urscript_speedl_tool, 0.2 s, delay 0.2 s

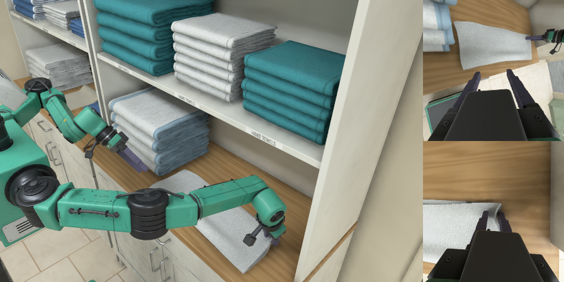R 183 791 672, 17 92 35, 60 19 -78, 24. L -230 675 864, 67 72 -18, 46 -59 -66, 61. Camera 810, 0 55 84, 100 0 0

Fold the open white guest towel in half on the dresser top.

speedl(in_tool([0.000, -0.028, -0.001, -0.10, -0.01, -0.07]), a=5) # right
rq_move(230) # right
speedl(in_tool([0.000, 0.000, 0.000, 0.00, 0.00, 0.00]), a=5) # left
rq_move(60) # left
